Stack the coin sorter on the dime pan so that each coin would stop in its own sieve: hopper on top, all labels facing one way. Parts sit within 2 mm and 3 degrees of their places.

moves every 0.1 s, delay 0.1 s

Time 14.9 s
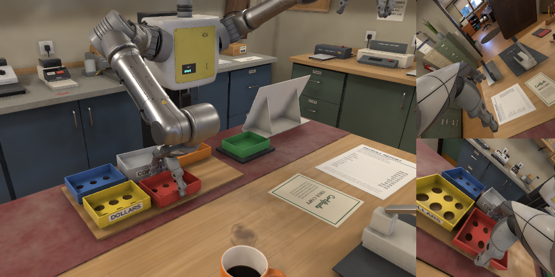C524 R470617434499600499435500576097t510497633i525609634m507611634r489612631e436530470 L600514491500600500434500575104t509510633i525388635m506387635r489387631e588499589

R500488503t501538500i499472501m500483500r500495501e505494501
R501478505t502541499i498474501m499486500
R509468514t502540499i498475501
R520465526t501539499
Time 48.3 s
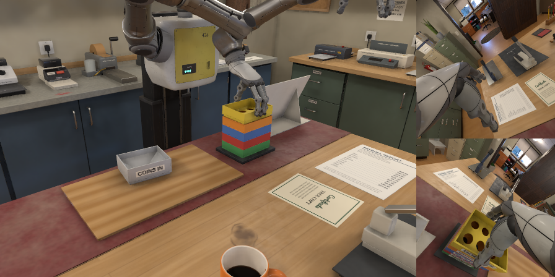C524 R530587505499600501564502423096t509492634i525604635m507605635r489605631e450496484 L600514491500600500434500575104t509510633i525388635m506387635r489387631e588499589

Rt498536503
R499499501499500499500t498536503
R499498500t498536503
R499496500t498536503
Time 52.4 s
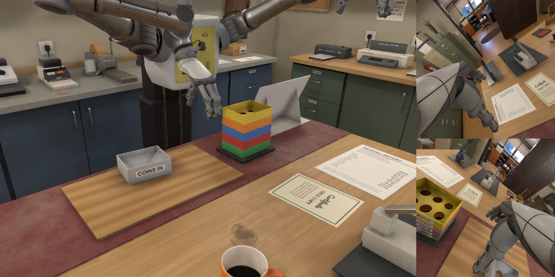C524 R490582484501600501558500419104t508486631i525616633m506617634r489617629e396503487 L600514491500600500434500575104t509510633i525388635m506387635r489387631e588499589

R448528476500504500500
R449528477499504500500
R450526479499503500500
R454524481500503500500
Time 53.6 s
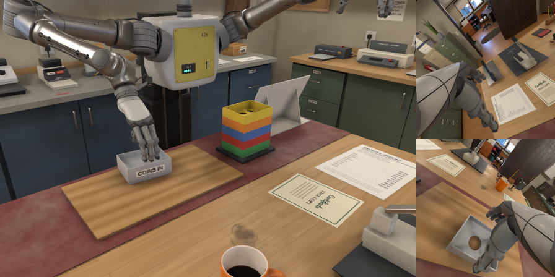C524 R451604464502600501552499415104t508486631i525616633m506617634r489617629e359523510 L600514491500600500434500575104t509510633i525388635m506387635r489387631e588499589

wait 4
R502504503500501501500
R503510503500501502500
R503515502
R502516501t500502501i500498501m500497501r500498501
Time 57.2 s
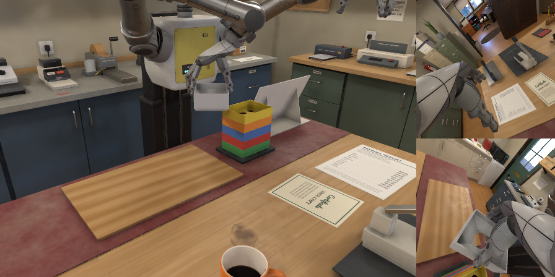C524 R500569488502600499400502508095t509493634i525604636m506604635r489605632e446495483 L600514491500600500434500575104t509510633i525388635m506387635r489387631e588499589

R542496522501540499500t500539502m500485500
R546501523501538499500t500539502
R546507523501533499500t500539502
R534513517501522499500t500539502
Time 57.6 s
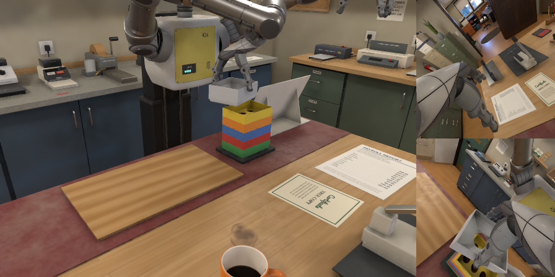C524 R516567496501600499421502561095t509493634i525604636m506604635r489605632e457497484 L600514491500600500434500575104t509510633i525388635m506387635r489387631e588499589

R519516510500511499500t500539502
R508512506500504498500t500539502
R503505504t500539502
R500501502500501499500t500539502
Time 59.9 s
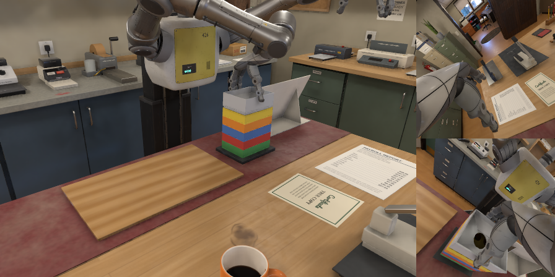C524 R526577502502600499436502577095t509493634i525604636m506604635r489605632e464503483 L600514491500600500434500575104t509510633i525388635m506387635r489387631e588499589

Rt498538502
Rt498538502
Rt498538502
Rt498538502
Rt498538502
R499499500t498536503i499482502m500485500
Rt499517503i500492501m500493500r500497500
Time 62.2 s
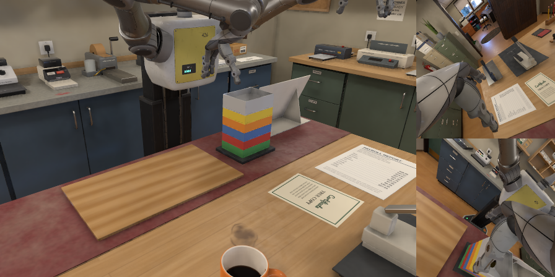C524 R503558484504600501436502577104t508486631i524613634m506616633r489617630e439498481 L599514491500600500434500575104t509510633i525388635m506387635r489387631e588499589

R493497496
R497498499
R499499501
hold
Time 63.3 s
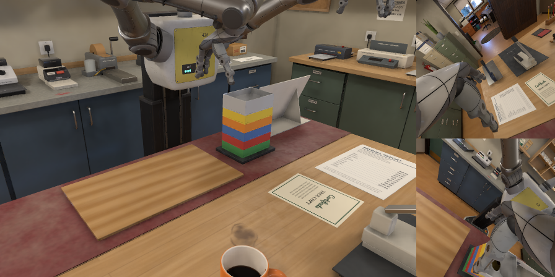C524 R500558481504600501436502577104t508486631i524613634m506616633r489617630e436497481 L600514491500600500434500575104t509510633i525388635m506387635r489387631e588499589

done
